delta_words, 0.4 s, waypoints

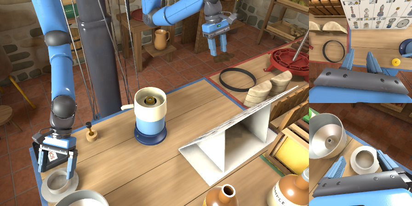R -329 678 373, -15 77 -62, -97 0 24, 94. L 273 475 818, 27 94 -21, -90 17 -40, 39. Base. Camera 776, 0 69 72, 100 -1 0

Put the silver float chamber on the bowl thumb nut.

R left 12 down 17 near 9 tipaway 0 L right 0 B500500500
